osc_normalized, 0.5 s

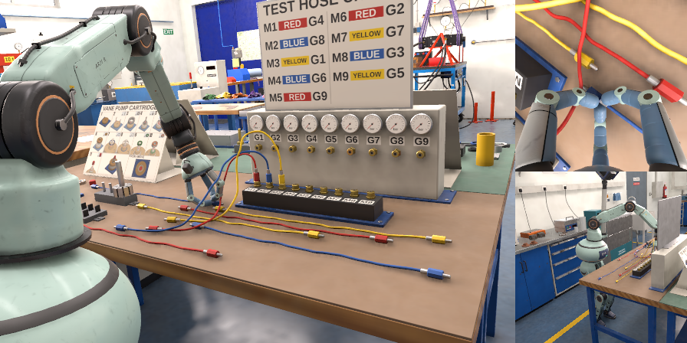R 529 153 806, 1 -41 -91, -1 91 -41, 7, tips 0 -13 128, 10 4 133, -11 4 132. Base. Camera -315 -592 1179, 80 55 -25, 55 -83 -9

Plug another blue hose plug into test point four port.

[0.000, -0.001, 0.169, 0.000, 0.000, 0.000, 1.00, 0.000, 0.008, 0.004, -0.006, -0.006, -0.001, 0.006, -0.005, -0.001, 0.000, 0.000, 0.000]
